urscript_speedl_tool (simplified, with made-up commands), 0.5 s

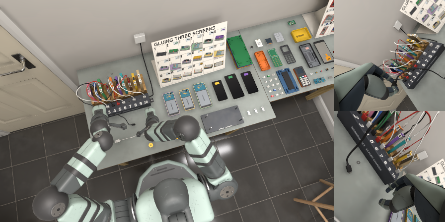R -61 1179 287, 11 99 3, -30 0 96, 11, tips 12 23 104, 13 56 105, 5 36 62, -8 34 55. L -257 954 234, -14 99 -4, 27 0 -96, 4, tips 12 -27 104, 13 -51 106, 6 -38 53, -8 -36 47. Base. Camera 1253, 2 96 26, 100 -2 0

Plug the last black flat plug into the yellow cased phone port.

right: speedl(in_tool([0.061, -0.001, 0.014, 0.00, -0.04, 0.03]), a=5)
right: rq_move(222)
right: set_thumb([0.000, 0.000, 0.000])
right: set_index([0.000, 0.000, 0.000])
right: set_middle([0.000, 0.000, 0.000])
right: set_ring([0.000, 0.000, 0.000])
left: speedl(in_tool([-0.043, 0.000, 0.004, 0.00, 0.01, 0.00]), a=5)
left: rq_move(255)
left: set_thumb([0.000, 0.000, 0.000])
left: set_index([0.000, 0.000, 0.000])
left: set_middle([0.000, 0.000, 0.000])
left: set_ring([0.000, 0.000, 0.000])
set_base([0.000, 0.000, 0.000])
